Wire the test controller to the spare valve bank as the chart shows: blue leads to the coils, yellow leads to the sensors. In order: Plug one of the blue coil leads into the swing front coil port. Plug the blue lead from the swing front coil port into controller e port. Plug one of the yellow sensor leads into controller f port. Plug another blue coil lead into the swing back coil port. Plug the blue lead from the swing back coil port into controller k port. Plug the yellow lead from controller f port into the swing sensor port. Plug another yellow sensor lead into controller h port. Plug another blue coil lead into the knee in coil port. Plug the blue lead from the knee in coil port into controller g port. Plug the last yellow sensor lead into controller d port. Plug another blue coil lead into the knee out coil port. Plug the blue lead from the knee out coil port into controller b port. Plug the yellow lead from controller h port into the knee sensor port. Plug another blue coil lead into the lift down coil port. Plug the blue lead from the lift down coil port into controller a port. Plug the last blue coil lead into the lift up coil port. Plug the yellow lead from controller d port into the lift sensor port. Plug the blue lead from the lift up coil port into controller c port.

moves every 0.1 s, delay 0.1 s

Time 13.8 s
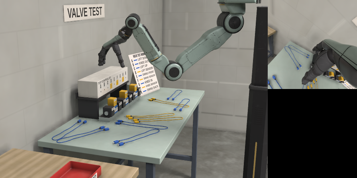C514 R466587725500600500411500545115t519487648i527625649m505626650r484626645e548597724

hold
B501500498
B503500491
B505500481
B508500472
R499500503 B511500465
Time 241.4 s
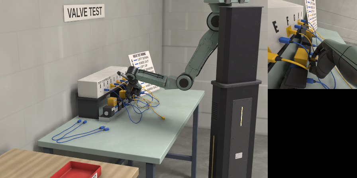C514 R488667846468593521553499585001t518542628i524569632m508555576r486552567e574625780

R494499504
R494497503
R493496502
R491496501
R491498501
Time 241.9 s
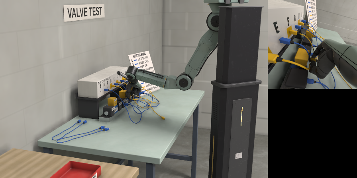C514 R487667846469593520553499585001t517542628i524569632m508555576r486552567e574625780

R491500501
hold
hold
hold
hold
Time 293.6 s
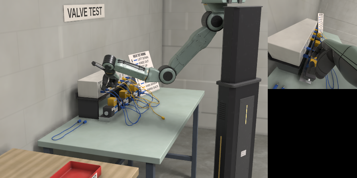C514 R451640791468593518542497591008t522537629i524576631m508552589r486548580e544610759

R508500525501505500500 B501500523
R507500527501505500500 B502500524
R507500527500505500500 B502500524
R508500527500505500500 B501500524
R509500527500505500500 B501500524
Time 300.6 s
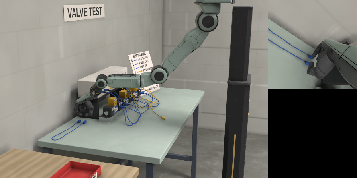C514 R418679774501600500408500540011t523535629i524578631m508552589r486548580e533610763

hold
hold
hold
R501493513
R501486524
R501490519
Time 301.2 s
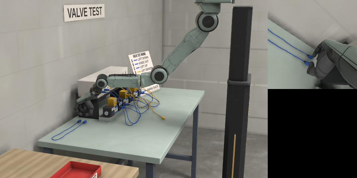C514 R419677777500600500408500540011t523535629i524578631m508552589r486548580e534611764

R500497507
R500500500
hold
hold
hold
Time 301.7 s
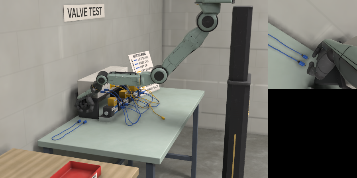C514 R419675781500600500408500540011t523535629i524578631m508552589r486548580e534611766

R499500497500499500500
R498501492
R497505487
R497511483499499500500
R495522478
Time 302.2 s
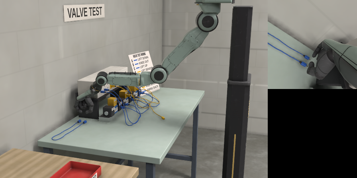C514 R418676778500600500408500540011t523535629i524578631m508552589r486548580e533610765

R495532476499499501500
R496527480
R498518487500499501500
R499510494
R501506501
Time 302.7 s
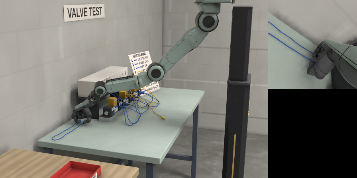C514 R416689768500600499407500538011t523535629i524578631m508552589r486548580e528606761

R503504506
R504503509
R504501510
R504500511
R504500510
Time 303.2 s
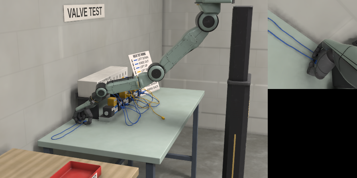C514 R417691770499600499407500537011t523535629i524578631m508552589r486548580e529607762

R504502509
R502502506i499500500
R501503503
R501503502
Rt499500500
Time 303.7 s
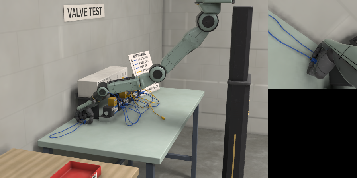C514 R418691774499600499407499537011t523535629i523577630m508552589r486548580e531608764

hold
hold
hold
Rt500503500i500497501
Rt500504500i500496501
Rt500504500i500496501
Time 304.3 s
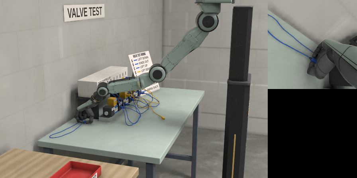C514 R418691775499600499407499537008t522537629i524576630m508552589r486548580e531608764

Ri500495500
Rt500502500
Ri500496500
Rt500498500i500500501
Rt501506497i501493497m500500499r500500498
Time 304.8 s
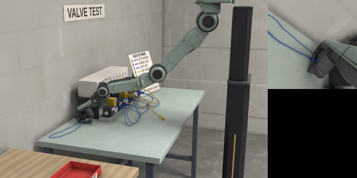C514 R418691775499600499407499537002t522540629i524571630m508552589r486548580e531608764

Rt502514493i503487493m500500496r500500496
Rt502519491i503483491
R501502499i503483491m500500496r500500496
Rm500500496r500500497
Rt502518491i500482490m500500496r500500497
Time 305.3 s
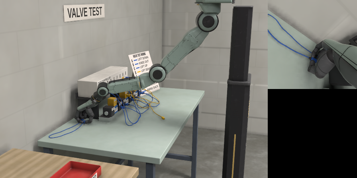C514 R419691775499600499407499537000t522542628i527569630m508552584r486548574e531608764

Rm500500496r500501497
Rm500500496r500501497
hold
Rm500501497r500501497
R502498500
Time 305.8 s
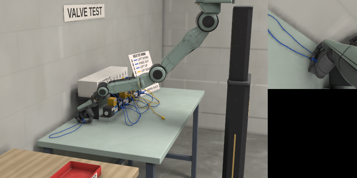C514 R418691774499600499407499537000t521542628i526569631m508552578r486549570e531608764

R503491499500501499500
R506483494500503500500t504519490i503481488m500501499r500502499
R515479487500506500500
R521479482500509500500
R529482476500512500500
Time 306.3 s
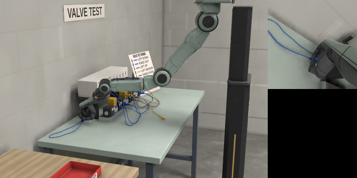C514 R423683771499600499410499544001t521542629i524569631m508554576r486552567e537614762

R539487467500516499500
R546493462500519499500
R548497462500520499500
R549499463500521499500
R550500464500521498500
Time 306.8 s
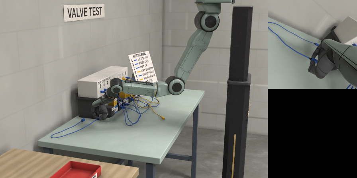C514 R447678752497600499429499571001t521542629i524569631m508554576r486552567e555625752

R551501465500520498500
R551501465500520499500
R551503465500519499500
R549507465500517498500
R540515470499514498500
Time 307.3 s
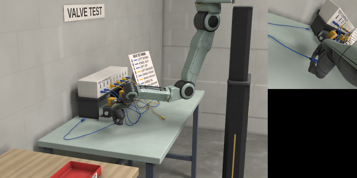C514 R475679733497600500461499592001t521542629i524569631m508554576r486552567e568629745

R528524479499510498500
R516525488500506498500
R507520495
R502511498
R501504499
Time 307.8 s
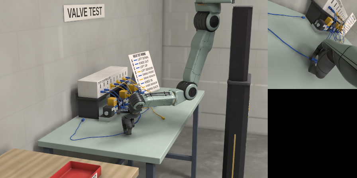C514 R486690725498600500473499596001t521542629i524569631m508554576r486552567e572630742

hold
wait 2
Rt503514493i503486492
Rt501504498i501496498
Rt500499500i500501500
hold
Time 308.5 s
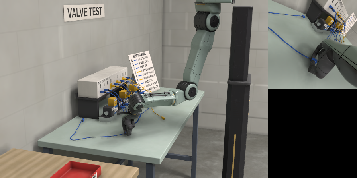C514 R486690724499600500473500596001t521542629i525569631m508554576r486552567e572630742

Rt500499500
Rt500499500i500501500
Rt500496500i499503500
Rt501492501i499508499m500499504r500498504
Rt501494500m500498508r500499506
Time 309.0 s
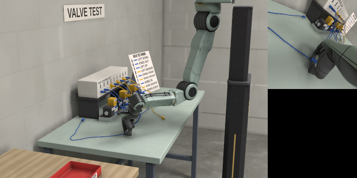C514 R486690724498600500473500596007t521538629i524573632m508554576r486552568e572630742

Rt501498500i500503499m500498509r500499506
Rt501501500m500500507r500499506
Rt501502500m500500505r500498505
R500499501m500501504r500498505
R500496500
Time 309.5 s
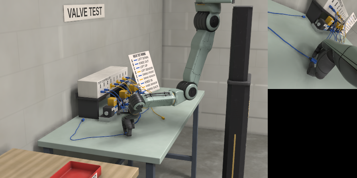C514 R486690724498600500473500596011t522535629i523578630m508552588r486549577e572630742

R501491500m500500501
R504485501
R510482503
R516484505
R519490505
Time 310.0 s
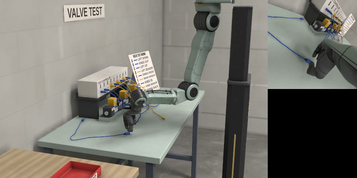C514 R489683725498600500473500596011t522535629i524578630m508552589r486548580e574630743

R512495503
hold
hold
hold
hold
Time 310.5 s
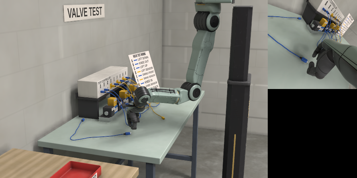C514 R493681726498600500473500596011t522535629i524578630m508552589r486548580e578632745

R501499500
R500493500499497501500
R498486501499493502500
R495486502499485504500
R493489502497477506500
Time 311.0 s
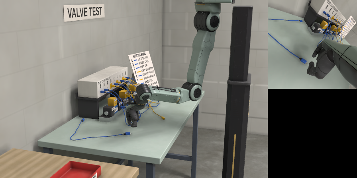C514 R492677726496600498465500594011t522535629i524578630m508552589r486548580e579632746

R493493503496473507500
R492497504495471508500
R491501504493470507500
R491502503493469506500
R492503502493471506500
